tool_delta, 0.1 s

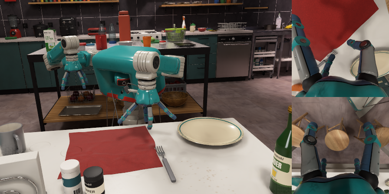R -375 324 1242, 0 100 0, 78 0 -62, 126, tips 0 -73 123, 72 0 123, 0 72 123, -72 0 123. L -4 351 795, -1 100 1, -17 -1 99, 47, tips 0 31 123, 96 0 108, 0 -30 123, -95 0 110. Camera 426, -1 31 95, 100 3 0

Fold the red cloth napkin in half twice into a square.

R500500500 L503487532501500499499t500500500i500500500m500500501r498500498
